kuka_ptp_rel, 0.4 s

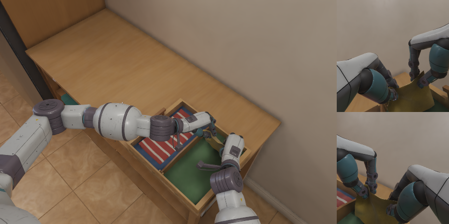R joints 84 41 -60 104 24 -44 61, 871 -62 137, 41 35 -84, 87 13 48, 0, tips 22 39 153, 29 58 153, 7 60 154. L joints 92 40 -71 104 19 -46 73, 868 18 137, 41 -35 -84, -87 12 -47, 0, tips 19 -47 155, 31 -63 155, 6 -63 155. Torso joints 406. Base. Camera 321 -280 1114, 41 42 -81, 70 -71 -1

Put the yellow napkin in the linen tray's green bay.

R: PTP_REL {A1 -3.82, A2 1.57, A3 0.71, A4 4.16, A5 -5.11, A6 -0.27, A7 3.02}
L: PTP_REL {A1 -3.40, A2 1.35, A3 0.46, A4 4.11, A5 -5.53, A6 -1.27, A7 2.58}
L: SET_thumb({thumb_x 0.4, thumb_y 1.3, thumb_z 0.9})
SET_torso({t1 -1.4})
